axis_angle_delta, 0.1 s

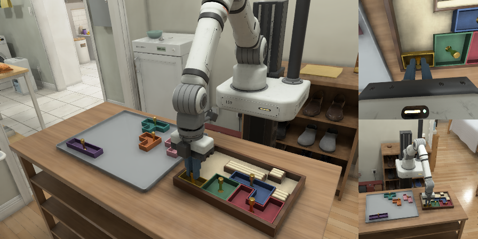R 645 76 910, 0 0 -100, 8 100 0, 12. Base. Camera 1131 409 1378, -71 -54 -45, -58 81 -6

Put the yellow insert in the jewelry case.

position: 0.1 0.0 0.0; rotation: -0.89 0.37 -0.27 0.1; gripper: 3.2
